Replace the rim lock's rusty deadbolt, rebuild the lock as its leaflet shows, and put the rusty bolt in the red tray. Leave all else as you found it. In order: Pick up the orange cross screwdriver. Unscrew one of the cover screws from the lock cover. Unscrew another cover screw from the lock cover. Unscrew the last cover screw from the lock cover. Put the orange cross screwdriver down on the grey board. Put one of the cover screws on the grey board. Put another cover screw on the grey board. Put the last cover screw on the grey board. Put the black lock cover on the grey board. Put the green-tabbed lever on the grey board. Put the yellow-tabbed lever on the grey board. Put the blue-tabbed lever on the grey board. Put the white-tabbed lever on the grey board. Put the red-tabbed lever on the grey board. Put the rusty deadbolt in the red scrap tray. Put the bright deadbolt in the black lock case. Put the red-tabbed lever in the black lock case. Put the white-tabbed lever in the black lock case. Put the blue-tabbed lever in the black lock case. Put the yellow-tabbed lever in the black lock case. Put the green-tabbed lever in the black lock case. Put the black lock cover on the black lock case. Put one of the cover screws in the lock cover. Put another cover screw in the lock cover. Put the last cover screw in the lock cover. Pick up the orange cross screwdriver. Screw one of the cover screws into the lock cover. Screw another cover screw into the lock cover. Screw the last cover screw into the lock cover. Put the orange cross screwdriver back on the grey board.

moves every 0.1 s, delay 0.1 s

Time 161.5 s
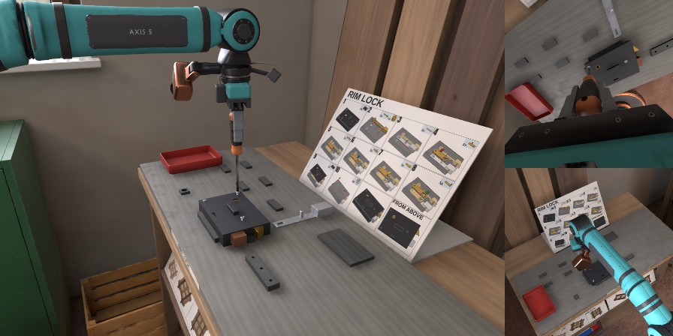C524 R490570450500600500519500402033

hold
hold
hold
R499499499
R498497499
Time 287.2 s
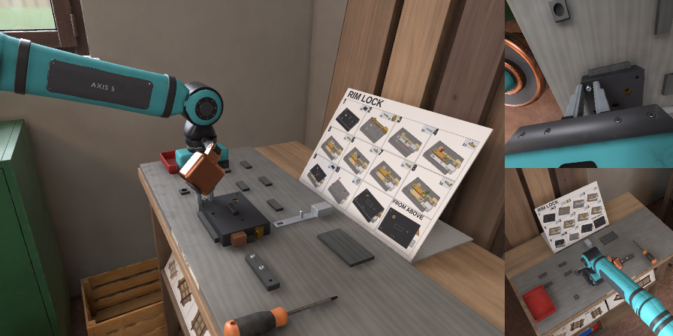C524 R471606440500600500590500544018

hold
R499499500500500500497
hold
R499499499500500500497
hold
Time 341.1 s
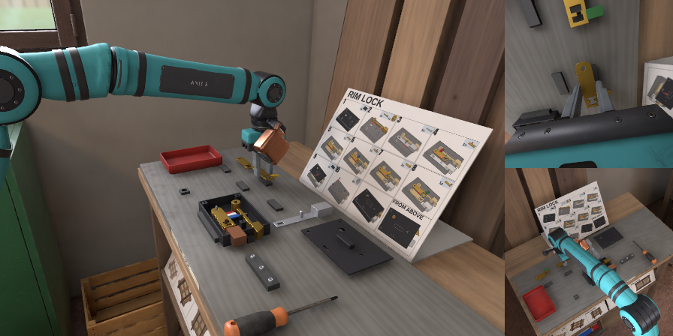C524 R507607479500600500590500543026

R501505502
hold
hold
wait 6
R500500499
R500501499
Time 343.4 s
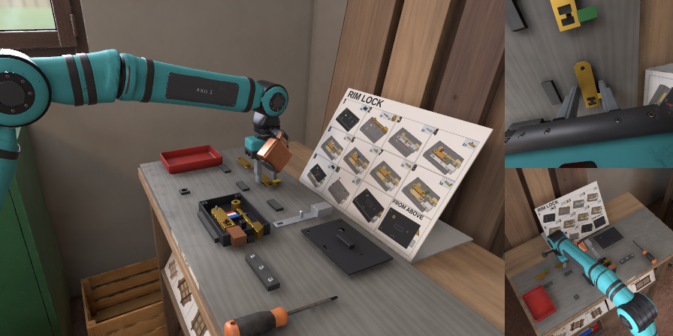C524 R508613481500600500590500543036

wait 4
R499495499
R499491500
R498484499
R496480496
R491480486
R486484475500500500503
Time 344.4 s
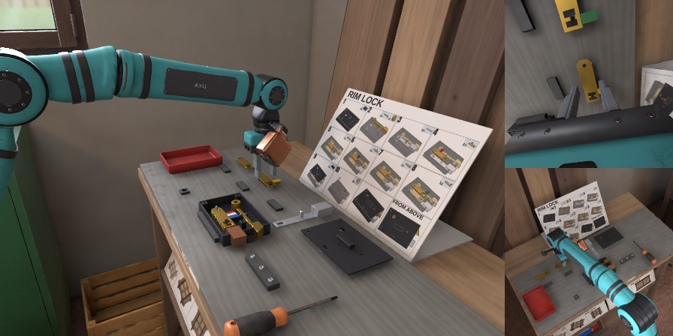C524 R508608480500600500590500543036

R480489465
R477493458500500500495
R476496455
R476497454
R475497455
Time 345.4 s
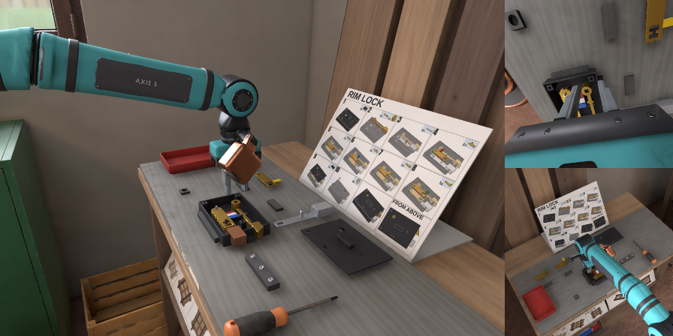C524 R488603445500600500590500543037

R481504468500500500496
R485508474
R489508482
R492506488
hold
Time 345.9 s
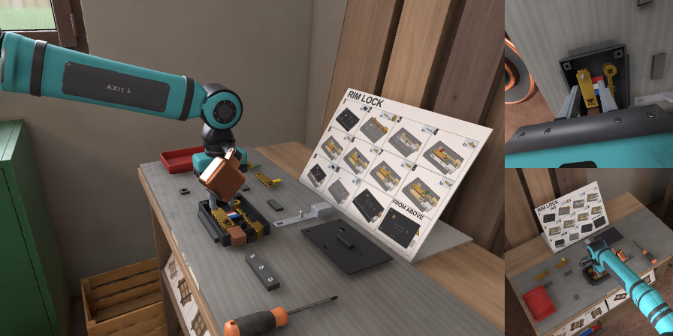C524 R481606433500600500590500543033

R498501497
hold
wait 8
R499500499
R499502498
R499503498
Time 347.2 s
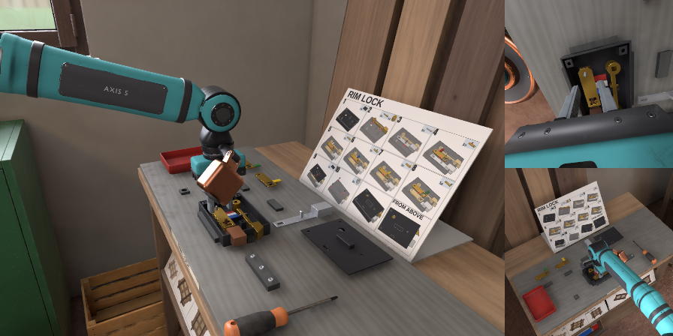C524 R481607432500600500590500543033

R499504498
R499505499
R499505499
R499504499
R499503499
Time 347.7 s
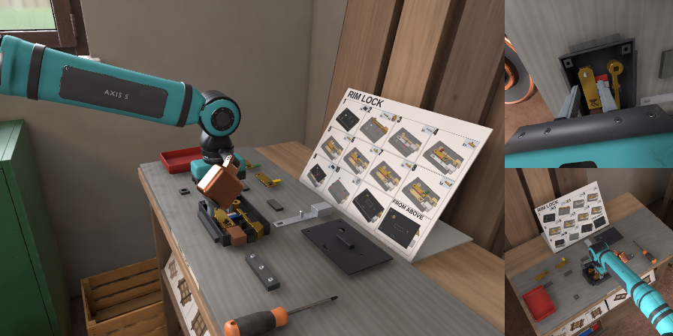C524 R481609431500600500590500543033

R499503499
R499503499
R499502499
hold
hold
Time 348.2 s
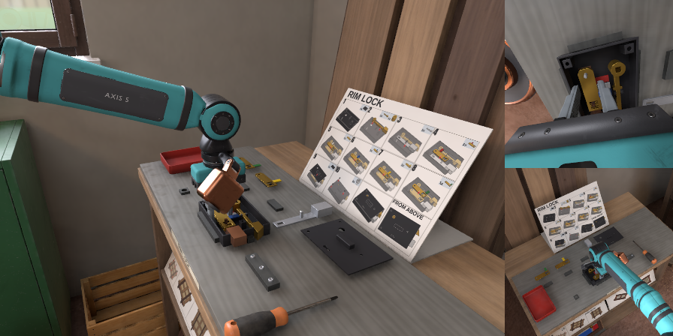C524 R480611431500600500590500543033

hold
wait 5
R500500500500500500503
hold
R500500500500500500494
R500500500500500500494
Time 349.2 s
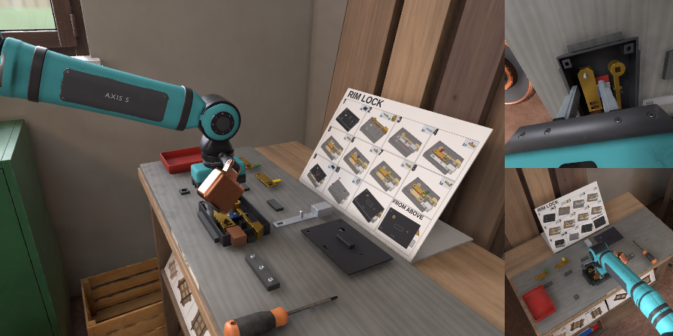C524 R481611431500600500590500543036

hold
R499500499500500500494
hold
R499500499500500500494
hold
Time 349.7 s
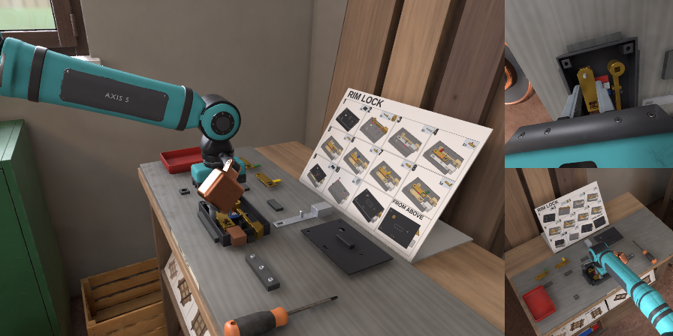C524 R481611431501600500590499543026

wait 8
R499499500
R499498500
R500496500
R500495501
R499495501
R499496501
hold
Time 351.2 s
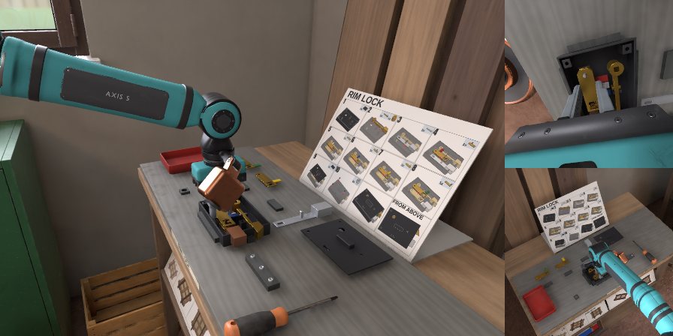C524 R481610431500600500590500544026

R499497501
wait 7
R499496501
R499495501
R499494500
R499494500
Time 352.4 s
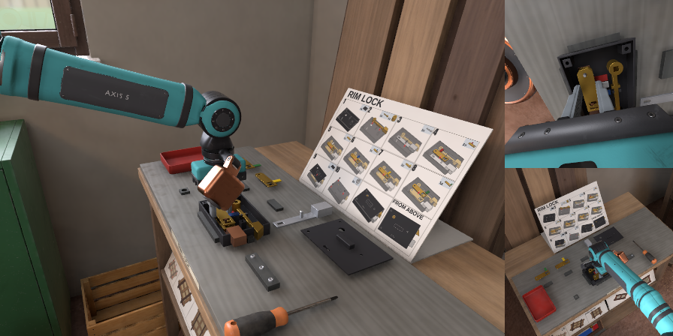C524 R481609431500600500590500543026

R499493500
R499494500
R499494500
R499494500
R499493500
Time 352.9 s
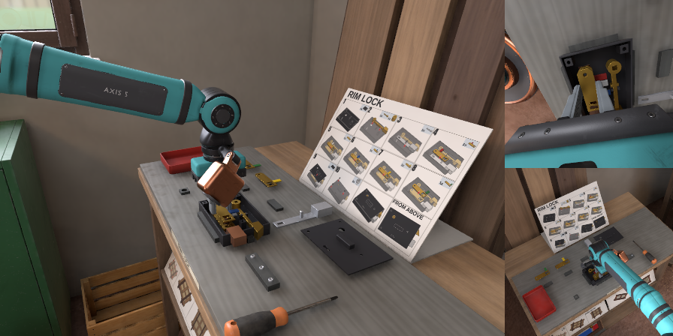C524 R481607431500600500590500543026

R500492502
R501491506
R503490512
R504492522
R506495532
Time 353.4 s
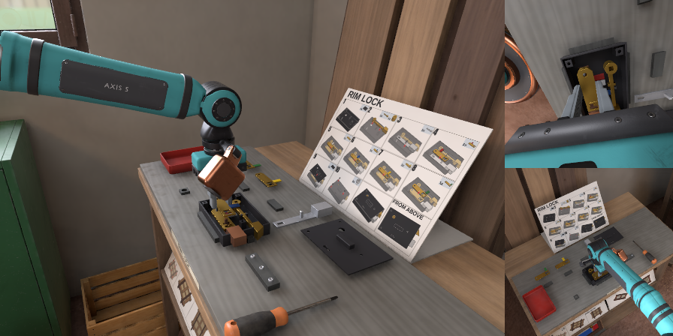C524 R481604433500600500590500543026

R508497542
R510498547
R511498548
R512499547
R512499545
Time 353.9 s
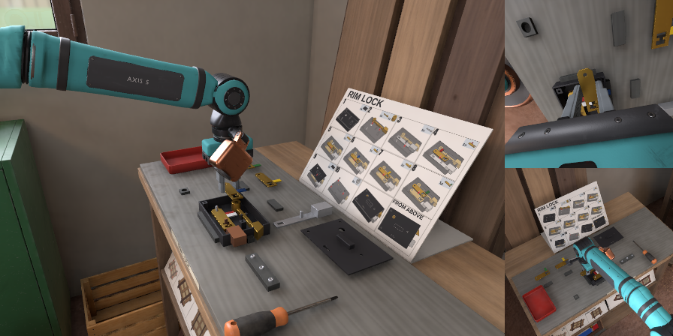C524 R485603451500600500590500543026

R512499543
R511503540
R509507537
R506514528
R503518519
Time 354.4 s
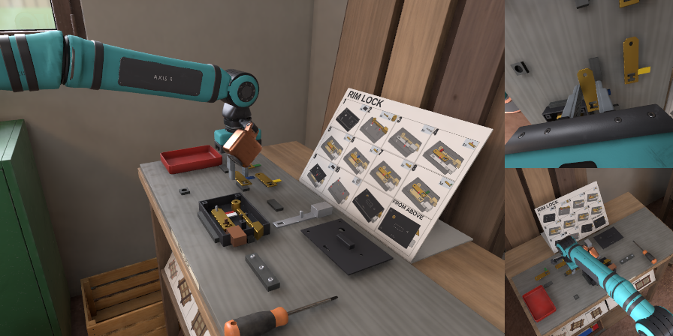C524 R490604470500600500590500543026

R501516511
R500511505
hold
R499502500
hold
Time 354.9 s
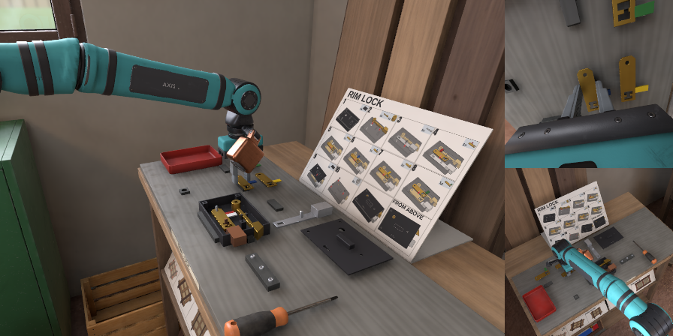C524 R491610475500600500590500543026

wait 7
R500499499
R500500499
R500502500
R499503500
R499503500
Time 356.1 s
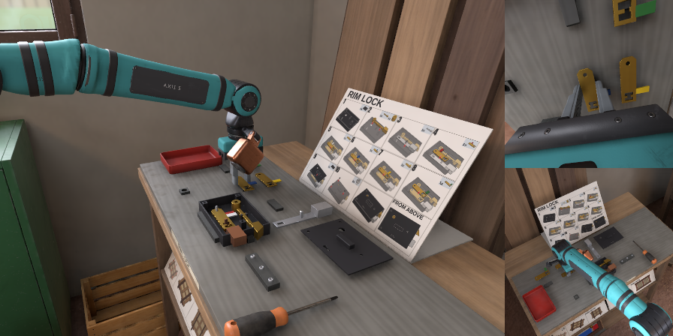C524 R491611476500600500590500543026

R499502499
hold
R499501499500500500515
R499501499500500501510
hold
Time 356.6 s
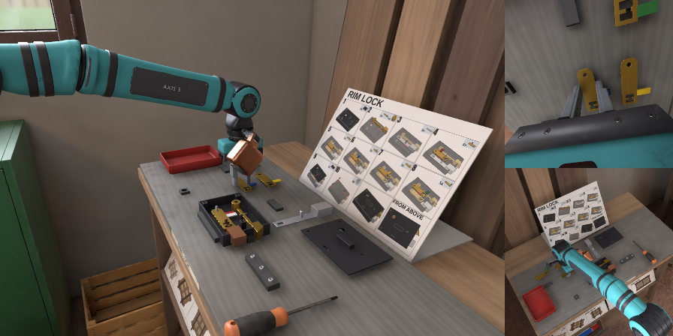C524 R491612476501600500590499543030

hold
hold
hold
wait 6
R500494499
R499490499
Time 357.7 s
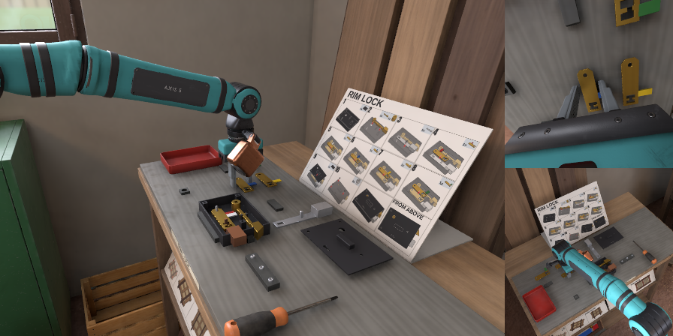C524 R491613476500600500590500543036

R498483497
R496478492
R494479480
R491483467500500500503
R487489456
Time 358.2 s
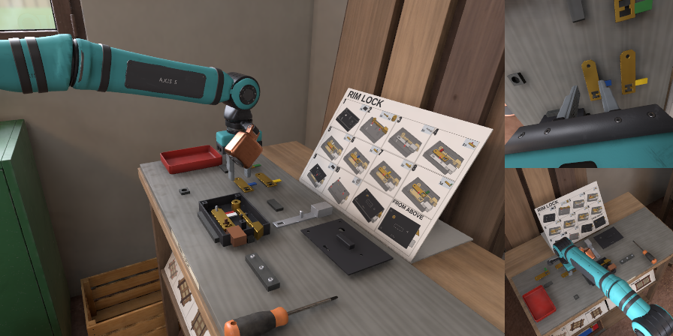C524 R490606472500600500590500543037

R484492451500500500495
R483494449
R482495449
R483496450
R484497452
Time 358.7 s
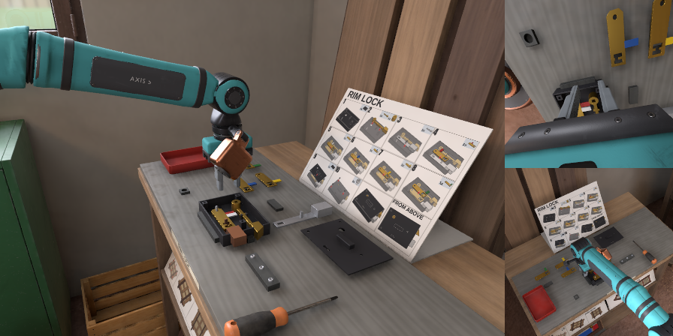C524 R483603450500600501590500544034

R487502459
R490507468499500500503
R494509479
R496509486499500500496
hold
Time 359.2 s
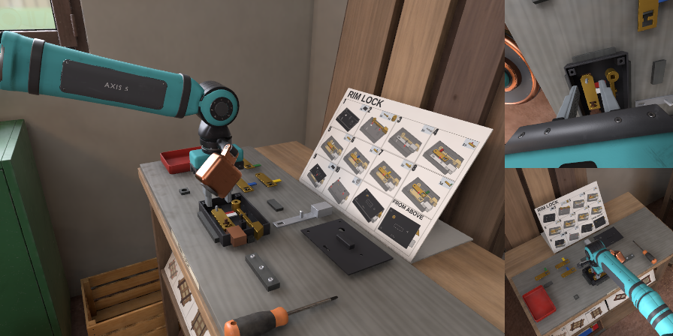C524 R479605435500600500590500544037

hold
hold
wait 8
R499500499
R499501499
R500502500
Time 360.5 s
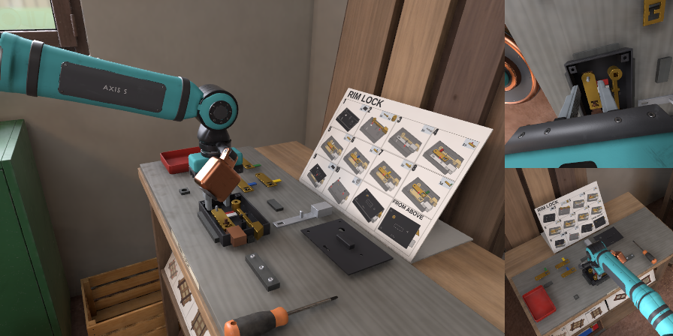C524 R479606434500600500590500543033

R500503500
R500503500
R500503500
R500503500
R499504500
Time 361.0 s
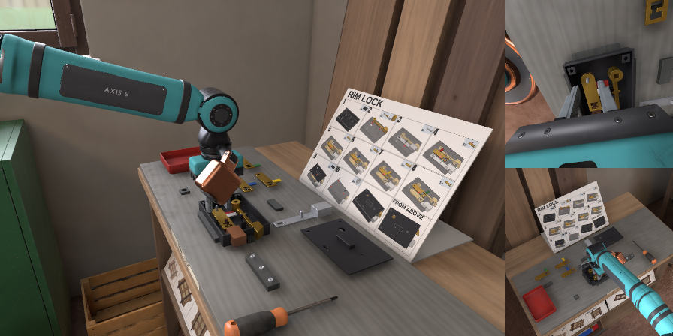C524 R479608434500600500590500543033

R499504499
R499504499
R500504499
R500504499
R500504499
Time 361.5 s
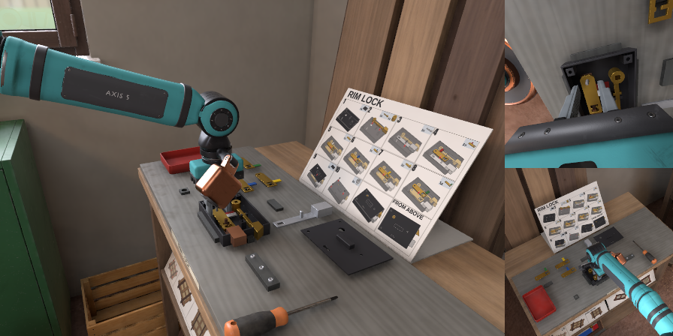C524 R479610434500600500590500543033

hold
R499501500
hold
hold
hold
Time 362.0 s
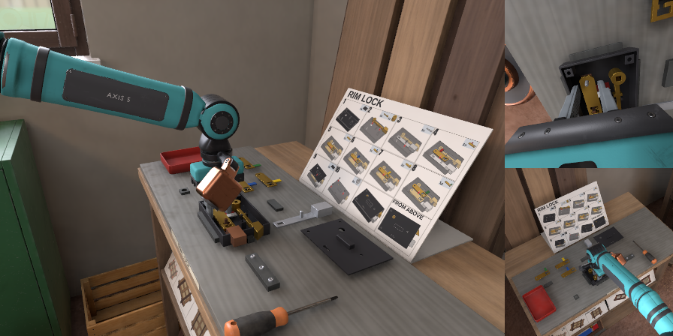C524 R479611434500600500590500543033

hold
hold
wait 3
R499499500500500500503
hold
R499499500500500500494
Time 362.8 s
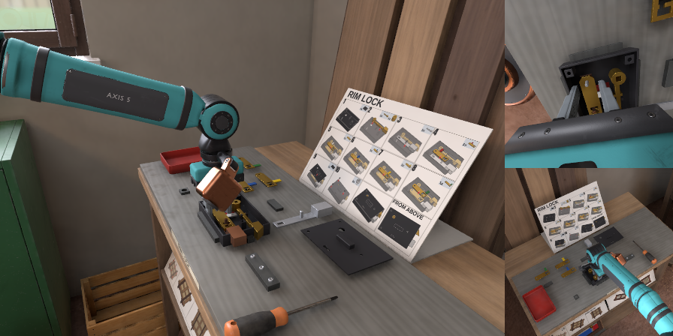C524 R479611434500600500590500543036

hold
hold
R499500500500500500494
hold
R500500500500500500494
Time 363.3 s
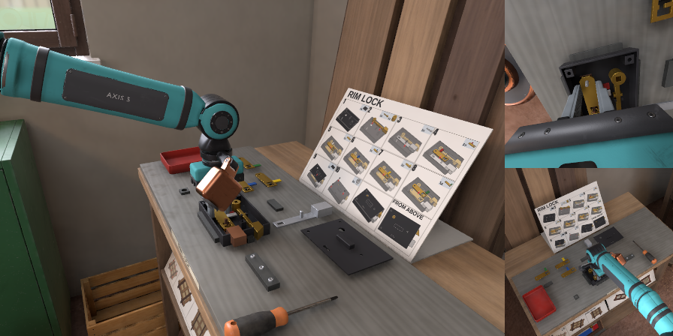C524 R479611434500600500590500543026

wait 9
R500499500
R500498500
R500496500
R500495500
R500494500
R500495500
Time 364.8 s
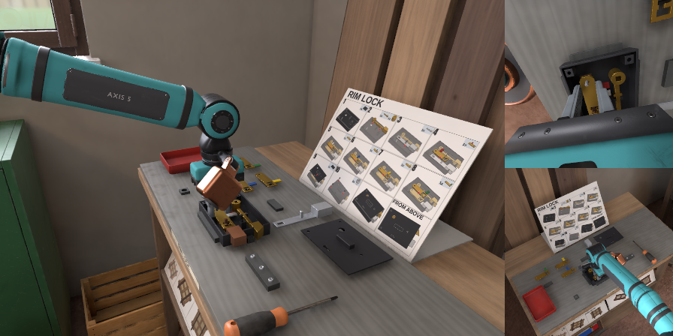C524 R479611434500600499590501544026

R500496500
hold
hold
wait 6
R500496500
R500495500
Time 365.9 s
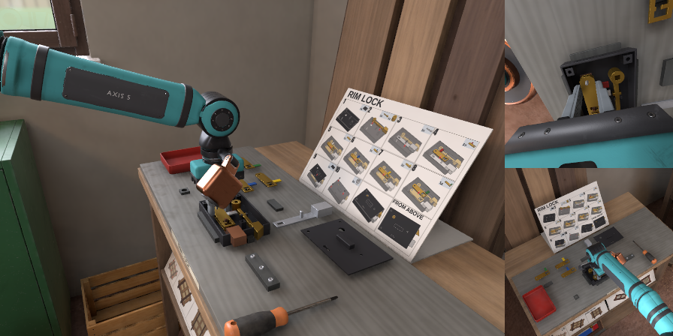C524 R479610434500600499590501544026

R500494500
R500494500
R500494500
R500494500
R500494500
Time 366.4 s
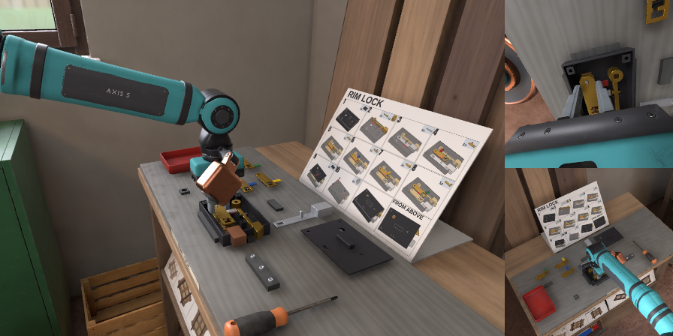C524 R479608434500600499590501544026

R500494500
R500493500
R500492500
R500492501
R501492502
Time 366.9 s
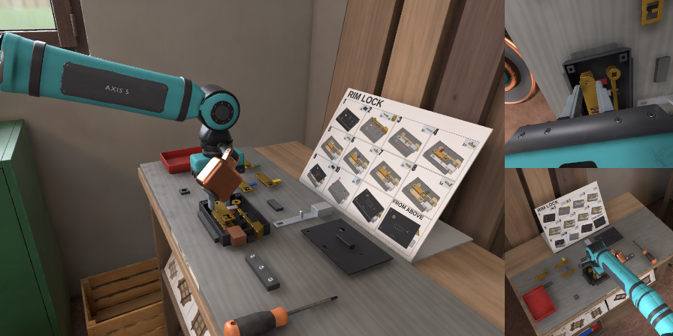C524 R480606434500600500590500543026

R505491503
R509489505
R518491511
R527494517
R535498522
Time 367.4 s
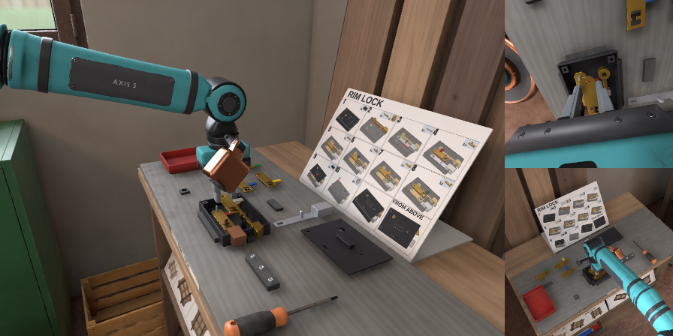C524 R484603437500600500590500543026

R538499524
R538498524
R537498524
R535503522
R531510520
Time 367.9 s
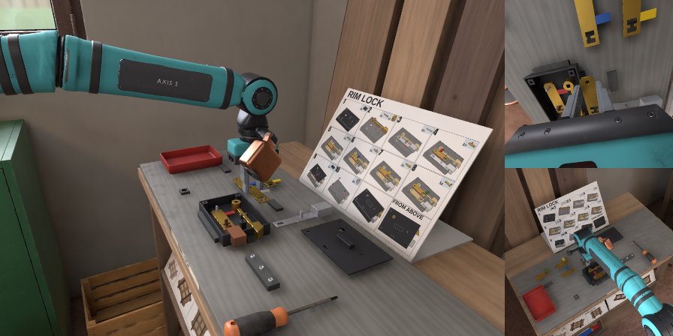C524 R501602448500600499590501543026

R523517515
R515519510
R508516505
R504511503
hold
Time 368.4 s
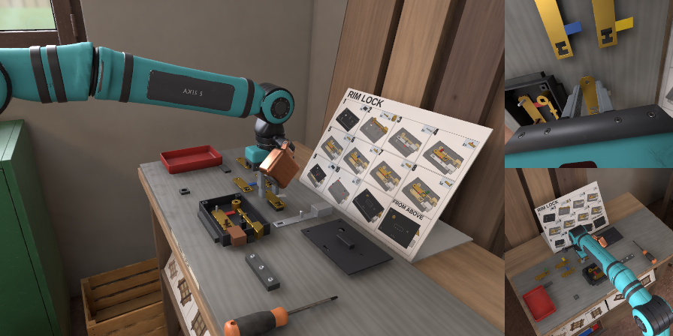C524 R509610453500600500590500543026

hold
R499499500
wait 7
R500499500
R501500500
R501502500
R501502500
